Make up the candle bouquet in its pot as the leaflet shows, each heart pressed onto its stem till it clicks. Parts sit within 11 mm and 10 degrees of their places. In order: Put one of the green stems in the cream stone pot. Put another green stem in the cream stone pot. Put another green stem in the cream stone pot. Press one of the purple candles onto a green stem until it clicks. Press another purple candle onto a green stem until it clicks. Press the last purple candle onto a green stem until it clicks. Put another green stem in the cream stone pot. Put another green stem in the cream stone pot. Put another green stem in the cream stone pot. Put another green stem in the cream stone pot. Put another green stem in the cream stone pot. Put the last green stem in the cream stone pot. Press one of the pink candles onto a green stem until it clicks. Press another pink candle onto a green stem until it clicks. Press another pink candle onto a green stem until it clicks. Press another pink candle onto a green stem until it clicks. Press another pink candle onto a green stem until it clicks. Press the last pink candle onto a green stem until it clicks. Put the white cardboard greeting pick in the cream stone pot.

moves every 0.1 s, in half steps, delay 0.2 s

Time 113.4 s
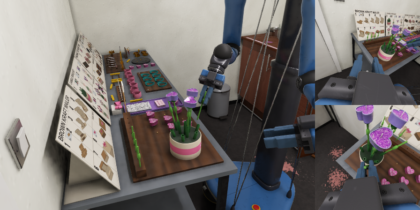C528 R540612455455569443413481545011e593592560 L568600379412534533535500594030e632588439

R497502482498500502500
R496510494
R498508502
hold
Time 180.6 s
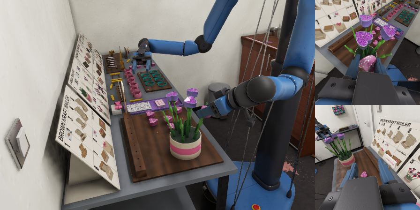C528 R475599522493529405400500508057e559583571 L535606430444560557571501570042e622589453

hold
hold
hold
L496508502
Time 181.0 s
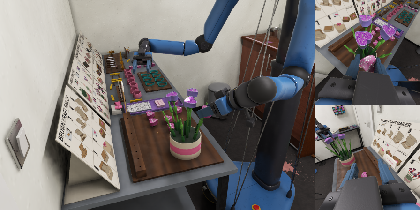C528 R475598522493529404400500508057e559583571 L536606430443559557572501570042e622589453

L496506502
L498502502
L498498502
L500496500
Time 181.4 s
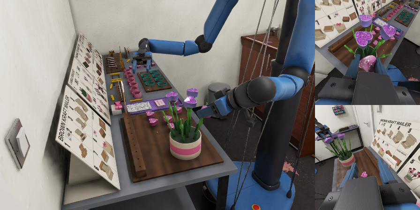C528 R475599522493529405400500508057e559583571 L535606430443559557572501570042e622589453

L500494500
hold
L502496500
hold
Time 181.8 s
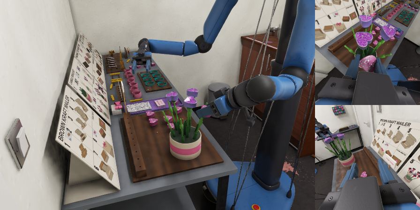C528 R474599522493529405400501508057e559583571 L535605430444560557572501570042e622589453

hold
L498502500
L498504500
L498506502
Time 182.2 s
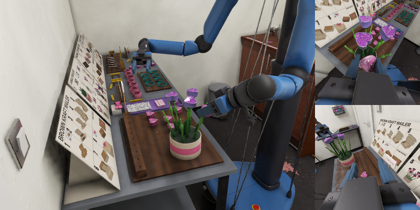C528 R475599522493529405400500508057e559583571 L535605430444560557571501570042e622589453

hold
L500502502
hold
hold
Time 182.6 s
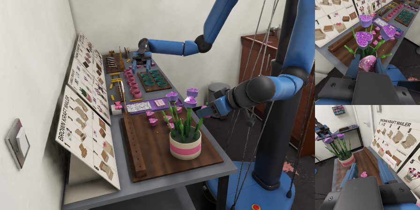C528 R475599522493529405400500508057e559583571 L535606430444560557572501570042e622589453

L498504500500500500515
hold
hold
hold
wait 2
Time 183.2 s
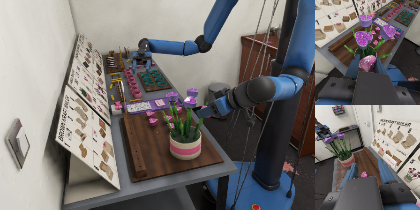C528 R475599522493529405400500508057e559583571 L535606430444560557572501570047e622589453

L502498500
L504494498
L508492494
L512488490
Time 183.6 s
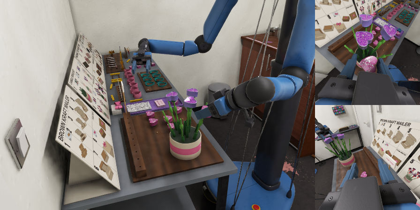C528 R474599522493529405400501508057e559583571 L535606430444560557572501570057e622589453

L514484486
L516482485
L516484485
L512488488
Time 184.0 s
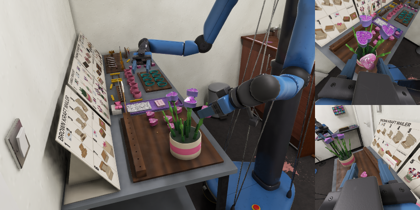C528 R475599522493529405400500508057e559583571 L538603428443560557571501570057e623589452

L508492492
hold
L502498500
hold
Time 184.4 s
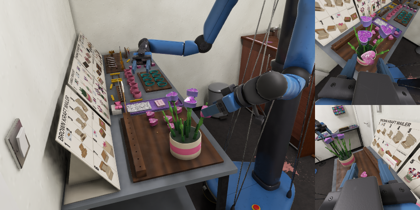C528 R475599522493529405400500508057e559583571 L540601425443560557572501570057e622589451

hold
L502498504500498498500
L506494508502494496500
L508490514502490492500
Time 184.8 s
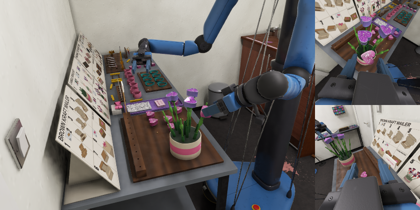C528 R474599522493529405400501508057e559583571 L540601426444560557571501570057e623589451

L511486520502486488500
L515482527502482486500
L517482533503478484500
L517482535503476484500
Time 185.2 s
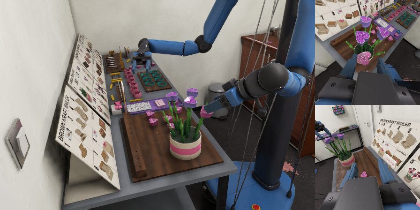C528 R474599522493529405400501508057e559583571 L543598430443564551563494578057e626590456

L515482535503476484500
L511486536505474482500
L509490536505474482500
L507492536505474484500
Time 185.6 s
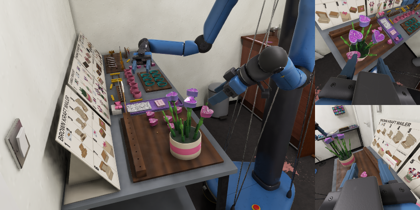C528 R475599522493529404400500508057e559583571 L546595438443571542545484588057e631591462

L507494536505474484500
L505496536507474482500
L501498536507474484500
L499502534505474484500
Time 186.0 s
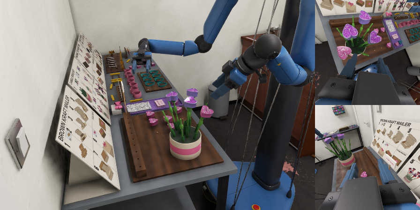C528 R475599522493529405400500508057e559583571 L547593446445577533523476594057e634591466

L499504534505474484500
L497506532505474484500
L493508532505474484500
L491510532506474486500
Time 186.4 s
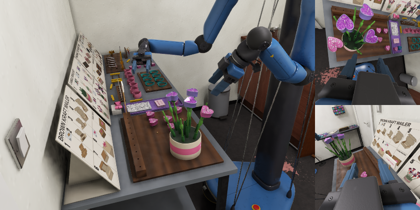C528 R475599522493529405400500508057e559583571 L547594453449582526500470595057e636591467

L491510532506472486500
L489512532506472486500
L487514530504472486500
L487516528504472486500
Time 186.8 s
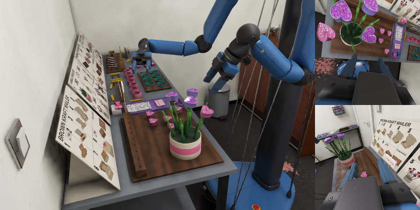C528 R475599522493529405400500508057e559583571 L545597460454587518476468592057e636591467

L487518528504472486500
L485520529504472486500
L483522529504472486500
L481522527504472486500
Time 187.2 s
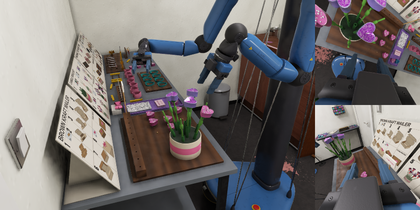C528 R475599522493529405400500508057e559583571 L542601467461591511453470583057e632591467

L481522525504472488500
L479526523502472488500
L477526523502472488500
L477526523502470488500
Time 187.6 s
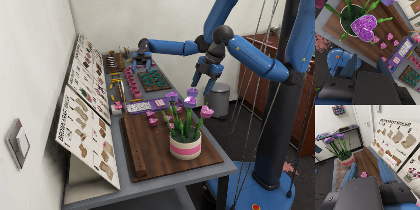C528 R475599522493529405400500508057e559583571 L537607472469595505433475570057e625591467

L477528521500470488500
L477530519500472490500
L475530519500470490500
L475530517498470490500
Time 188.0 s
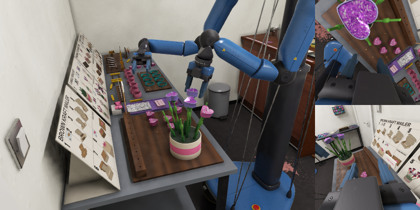C528 R474599522493529405400501508057e559583571 L532613477477597498417481552057e618589469

L473532517498470490500
L473532515496470492500
L472532513496470492500
L472534513496470492500
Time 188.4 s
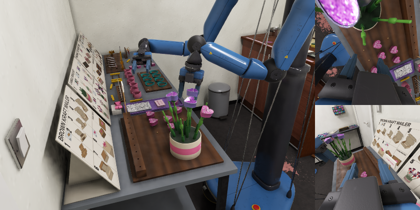C528 R475599522493529405400500508057e559583571 L526621481486599492406489531057e609587472

L470534511494470492500
L470534509494470494500
L470534509494470494500
L468536507492470494500
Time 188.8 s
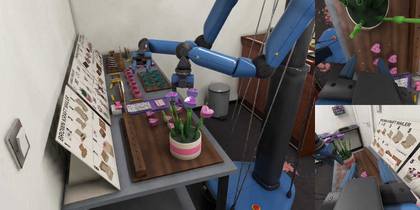C528 R474599522493529405400500508057e559583571 L520629483495599485400496509057e599583475

L468534503490472496500
L470534501490472496500
L474536499492474496500
L482538495494482498500
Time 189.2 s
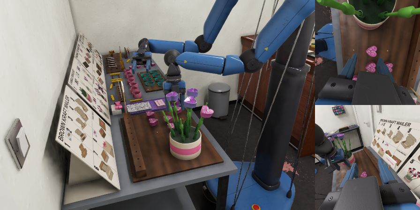C528 R474599522493529405400500508057e559583571 L513637484504597477401500486057e588577479

L492538492496490500500
L498530492498494502500
L502520494
hold
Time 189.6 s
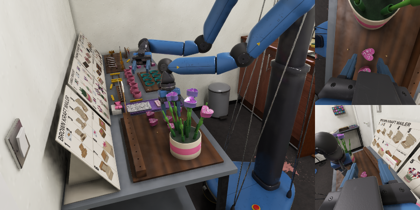C528 R474599522493529405400501508057e559583571 L510645483507596474403501476057e582573480

L500502500
hold
hold
L500506498
L502512496
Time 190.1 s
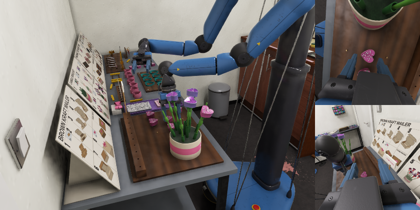C528 R475599522493529405400500508057e559583571 L510646483506596474403500476057e582573480

L502520494
L500528494
L500530494
L502530494
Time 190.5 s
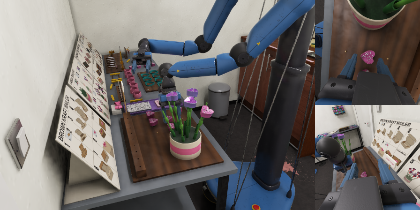C528 R475599522493529405400500508057e559583571 L510650482507596474403500476057e581572480

L504524494
L502514496
L500506498
hold
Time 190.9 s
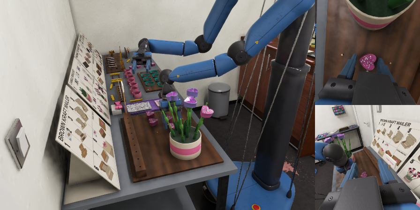C528 R474599522493529405400501508057e559583571 L510656480507596474403500476057e579570479

hold
L502500500500500500460
L502500500500500500460
L500498500500500500460
hold
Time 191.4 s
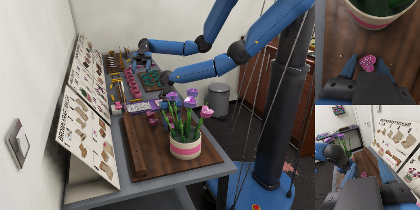C528 R474599522493529405400501508057e559583571 L511656480506596474403500476057e579571479

hold
L500500500500500500460
L500500500500500500490
L500500500500500500490
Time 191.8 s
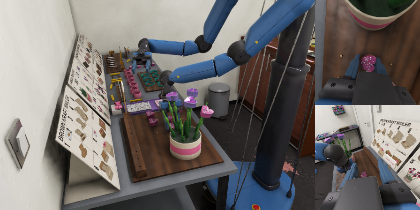C528 R475599522493529405400500508057e559583571 L510656480507596474403500476042e579570479

L500500500500500500490
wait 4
L500492500
L500482500
L500470500500502500500
L504458502500504500500
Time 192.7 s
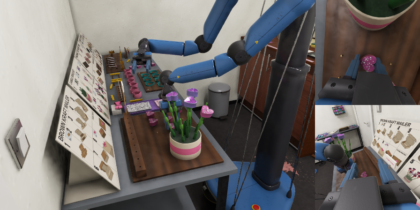C528 R474599522493529405400501508057e559583571 L510655480507596475403500476042e580571479

L514452504500512502500
L524452503500522504500
L532456503500528504500
L534460505500530504500
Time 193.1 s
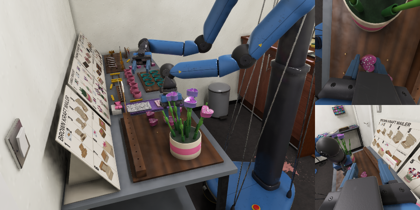C528 R474599522493529404400501508057e559583571 L512646481503597475402499483042e589577478

L534460505498530504500
L534460505498532504500
L536460503498532504500
L536458499498530504500
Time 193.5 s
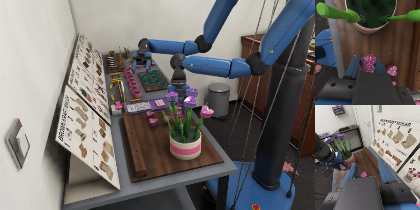C528 R475599522493529404400500508057e559583571 L519636482494597475400495506042e602584476

L534458497498530504500
L534458497496532504500
L534460493496532504500
L534460491496530504500
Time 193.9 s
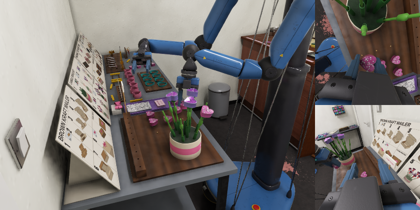C528 R474599522493529404400501508057e559583571 L527627482484596476405491529042e613588474

L532460489496530504500
L530462487496530504500
L527462481494530504500
L525464479494530504500
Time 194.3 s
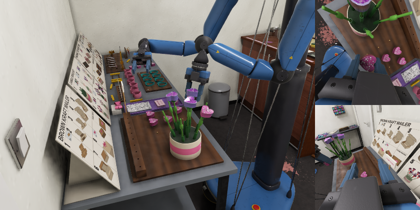C528 R475599522493529404400501508057e559583571 L534618479475594479415489552042e622590471

L525466477494530506500
L523466473492530506500
L521468471490528506500
L519472467490528506500
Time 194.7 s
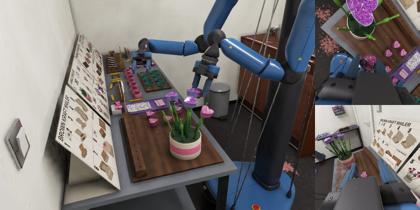C528 R474599522493529404400501508057e559583571 L540610475466592482430488571042e630591468

L515476463490528506500
L513476460490528508500
L510478456488528508500
L508482452488528506500
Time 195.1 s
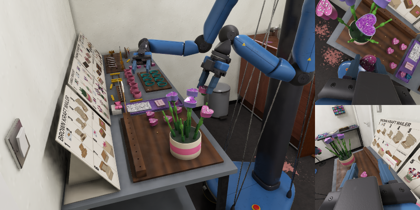C528 R475599522493529404400501508057e559583571 L544604467458589484448491585042e638591467

L504486452488526506500
L502492452488522508500
L499500460490516506500
L497506472492512504500
